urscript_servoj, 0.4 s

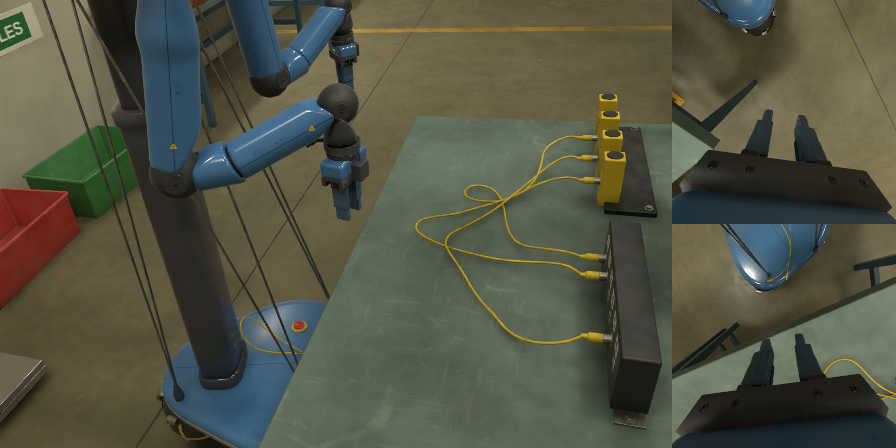R joints -12 -20 131 0 -111 42, 297 -169 881, 0 0 -100, 50 87 0, 32. L joints 56 0 113 0 -113 -32, 274 504 886, 0 1 -100, -41 91 1, 32. Torso joints 714. Base. Camera 377 -1193 1530, -9 83 -55, 99 4 -10
servoj([-0.2078, -0.3414, 2.2816, 0.0008, -1.9427, 0.7296]) # right
rq_move(169) # right
servoj([0.9744, 0.0077, 1.9738, -0.0038, -1.9699, -0.5585]) # left
rq_move(167) # left
set_torso([0.714])
set_base([0.000, 0.000, 0.0000])

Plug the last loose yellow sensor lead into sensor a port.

servoj([-0.2030, -0.3369, 2.2761, 0.0014, -1.9426, 0.7250]) # right
servoj([0.9688, 0.0088, 1.9720, -0.0055, -1.9698, -0.5536]) # left
set_base([-0.067, 0.040, -0.0790])
